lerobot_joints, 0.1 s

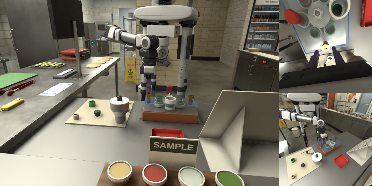R joints 49 110 -88 114 -71 84 138, 673 76 133, 0 0 -100, 96 29 0, 43. Torso joints 639. Base. Camera 1449 338 418, -87 -35 -36, -38 93 1
{"j1.pos": 49.1, "j2.pos": 109.5, "j3.pos": -88.0, "j4.pos": 114.2, "j5.pos": -71.2, "j6.pos": 84.1, "j7.pos": 137.6, "grip.pos": 39, "t1.pos": 639.1, "forward.pos": 0.0, "left.pos": 0.0, "turn_left.pos": 0.0}

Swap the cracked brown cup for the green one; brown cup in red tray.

{"j1.pos": 48.6, "j2.pos": 109.4, "j3.pos": -89.0, "j4.pos": 114.3, "j5.pos": -71.7, "j6.pos": 83.3, "j7.pos": 140.5, "grip.pos": 39, "t1.pos": 639.2, "forward.pos": 0.0, "left.pos": 0.0, "turn_left.pos": 0.0}
